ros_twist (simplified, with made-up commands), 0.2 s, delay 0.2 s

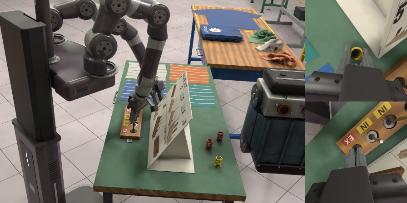R 220 -205 910, -7 25 -97, 97 25 0, 6. L 469 -136 853, 0 -55 -84, -100 1 0, 26. Base. Camera -600 -1136 1732, 61 61 -51, 73 -68 6

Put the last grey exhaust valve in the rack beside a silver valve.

right_twist: {linear: {x: 0.005, y: 0.000, z: -0.006}, angular: {x: 0.00, y: 0.00, z: 0.00}}
right_gripper: {position: 0.003}
left_twist: {linear: {x: 0.000, y: 0.000, z: 0.000}, angular: {x: 0.00, y: 0.00, z: 0.00}}
left_gripper: {position: 0.021}
cmd_vel: {linear: {x: 0.000, y: 0.000}, angular: {z: 0.00}}
